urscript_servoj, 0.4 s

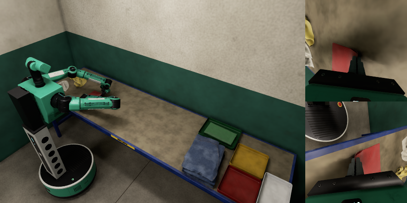R joints 74 37 -108 133 55 -49 104, 341 -10 41, -1 52 -86, 1 86 52, 3. L joints 87 -11 -120 48 91 -93 -121, 668 -9 39, 0 52 -85, -1 -85 -52, 3. Torso joints 634. Base. Camera -594 -1562 1470, 64 44 -63, 57 -82 0
servoj([1.2915, 0.6465, -1.8790, 2.3151, 0.9623, -0.8532, 1.8115]) # right
rq_move(249) # right
servoj([1.5130, -0.1888, -2.0880, 0.8422, 1.5864, -1.6228, -2.1172]) # left
rq_move(249) # left
set_torso([0.634])
set_base([0.000, 0.000, 0.0000])

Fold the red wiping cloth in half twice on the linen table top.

servoj([1.2546, 0.7141, -1.9041, 2.3148, 0.9166, -0.8048, 1.7658]) # right
rq_move(246) # right
servoj([1.4543, -0.2677, -2.0975, 0.7067, 1.5682, -1.6335, -2.1567]) # left
rq_move(252) # left
set_base([0.000, 0.000, 0.0001])
